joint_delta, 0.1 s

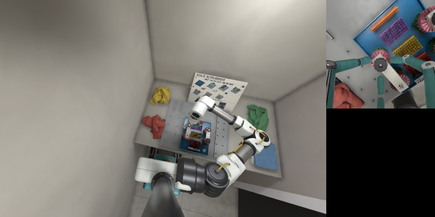R joints 60 52 -68 122 -107 98 51, 369 -152 919, -1 0 -100, -96 -27 1, 47, tips 0 -30 200, 26 15 200, -26 15 199. Torso joints 408. Base. Camera 45 1 1910, 40 7 -92, 16 -99 0

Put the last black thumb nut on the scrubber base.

R525497518509533528511501t500500500i500500500m501500500 B500500500
